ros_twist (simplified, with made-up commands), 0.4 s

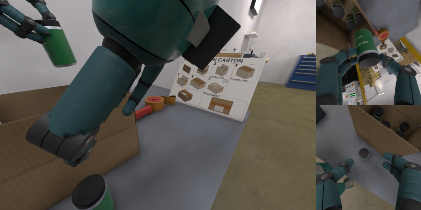R 307 59 1001, 15 53 -83, 98 -17 6, 65, tips 0 -42 145, 12 41 147, -12 40 146. L 490 243 1120, 33 -52 -79, 94 9 34, 43, tips 0 30 145, 12 -31 147, -12 -29 147. Base. Head 0 26. Camera 200 0 1073, 90 0 -44, 0 -100 0

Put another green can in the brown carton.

right_twist: {linear: {x: -0.034, y: 0.088, z: -0.082}, angular: {x: -0.10, y: 0.16, z: -0.52}}
right_gripper: {position: 0.066}
right_thumb: {thumb_x: 0.000, thumb_y: 0.000, thumb_z: 0.000}
right_index: {index_x: 0.000, index_y: 0.000, index_z: 0.000}
right_middle: {middle_x: 0.000, middle_y: 0.000, middle_z: 0.000}
left_twist: {linear: {x: -0.107, y: -0.175, z: -0.026}, angular: {x: 0.03, y: -0.05, z: -1.19}}
left_gripper: {position: 0.029}
left_thumb: {thumb_x: 0.000, thumb_y: 0.000, thumb_z: 0.000}
left_index: {index_x: 0.000, index_y: 0.000, index_z: 0.000}
left_middle: {middle_x: 0.000, middle_y: 0.000, middle_z: 0.000}
cmd_vel: {linear: {x: 0.000, y: 0.000}, angular: {z: 0.000}}
head: {pan: 0.00, tilt: 0.00}
